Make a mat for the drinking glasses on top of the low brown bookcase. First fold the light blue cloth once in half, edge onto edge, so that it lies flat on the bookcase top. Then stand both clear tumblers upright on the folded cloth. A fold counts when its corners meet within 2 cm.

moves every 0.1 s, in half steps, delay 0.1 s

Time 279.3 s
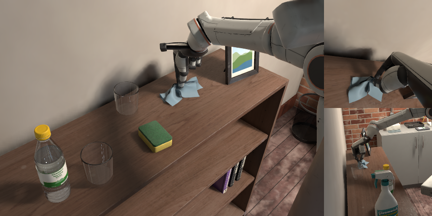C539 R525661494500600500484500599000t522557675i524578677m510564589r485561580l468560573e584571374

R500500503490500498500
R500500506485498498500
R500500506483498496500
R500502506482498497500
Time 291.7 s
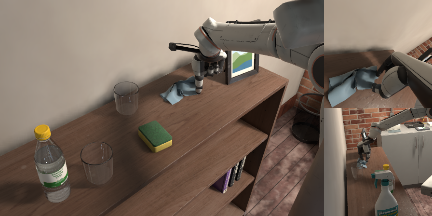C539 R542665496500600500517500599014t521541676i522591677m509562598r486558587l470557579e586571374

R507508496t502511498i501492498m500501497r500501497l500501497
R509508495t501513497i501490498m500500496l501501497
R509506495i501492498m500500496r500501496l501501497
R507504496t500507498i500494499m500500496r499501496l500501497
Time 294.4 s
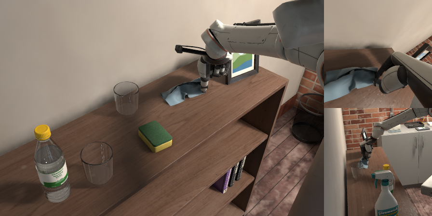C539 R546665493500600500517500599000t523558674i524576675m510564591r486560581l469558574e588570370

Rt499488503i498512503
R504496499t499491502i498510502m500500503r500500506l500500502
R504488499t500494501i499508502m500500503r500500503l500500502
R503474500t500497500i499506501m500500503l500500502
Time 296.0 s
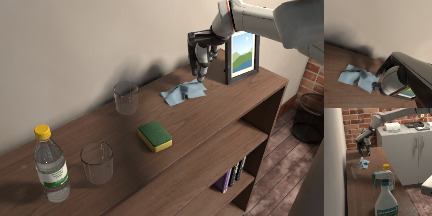C539 R538651492503600496461504592008t521545677i522587678m509562606r486557594l469555585e590569370

R495490497500488503500
hold
hold
hold
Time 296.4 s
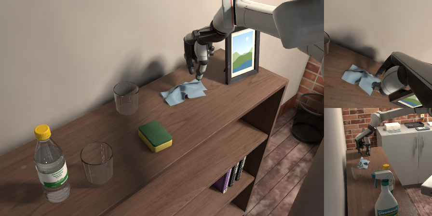C539 R536649492502600496454504589008t521545677i522587678m509562606r486557594l469555585e590569371

R515502490497498500500t500496500i499505500
R531506478496496498500
R546512468495492497500
R554520461492490497500
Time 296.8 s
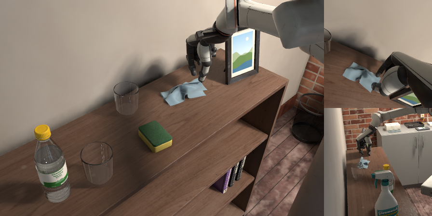C539 R540651489503600495452506588013t521542677i522591678m509562606r486557594l469555585e592569368

R545534469
R527542482496498498500
R512542489
R508536493
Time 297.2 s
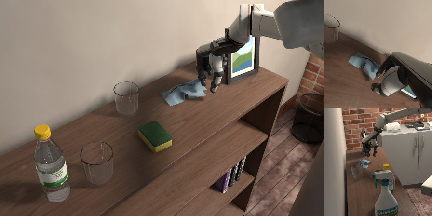C539 R548657483504600491449510585014t521541677i521591678m509562606r486557594l469555585e594568366

R505518496
R503504497
hold
hold
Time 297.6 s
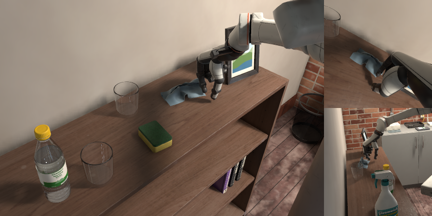C539 R549662482505599490449511585014t521541677i521592678m509562606r486557594l469555585e594568367

R502500499
R503502500502498499500
R503504500
R503506500i500501500m499500500
R502506499
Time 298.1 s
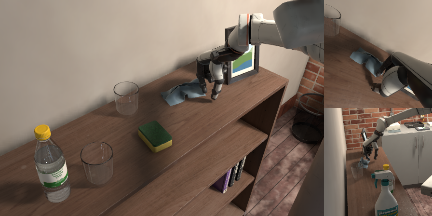C539 R549663483506599491448511585014t521541677i521592678m509562606r486557594l469555585e594568367

R502506499
R502506499i500501500
R502498499i500501500
hold
Ri499501500m500499499
hold
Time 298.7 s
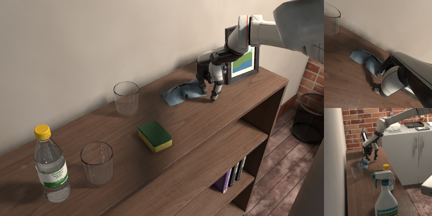C539 R549664483506599491448511585014t521541677i522591678m508562605r486557594l469555585e594568367

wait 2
R503498497
hold
R502500496
R503502495
R505504493
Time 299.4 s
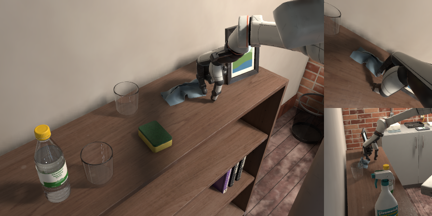C539 R549664482506599491448510585014t521541677i522591678m508562605r486557594l469555585e594568367

R509504492
R512504489500500500500
R515502484
R518502481
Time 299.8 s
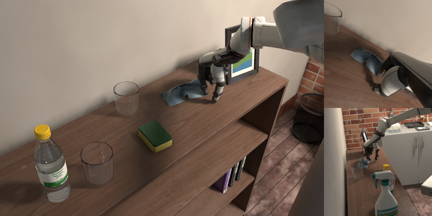C539 R551664481505600492448509585014t521541677i522592678m508562605r486557594l469555585e595568365

R520502480i499501500
R521500479
R521500476
R521500476
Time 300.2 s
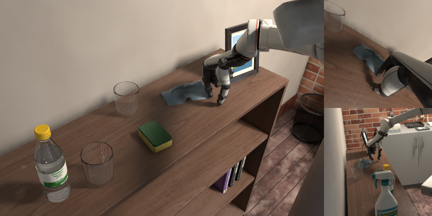C539 R555664476505600492448509585014t521541677i521592678m508562605r486557594l469555585e596567360

R520500480
R518500481
R517500483
R514500485
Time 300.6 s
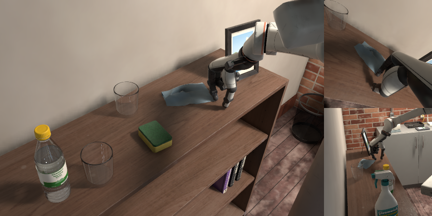C539 R559664472505600492448510585014t521541677i521592678m508562605r486557594l469555585e597566356

R512500489
R509500492
hold
R502502499
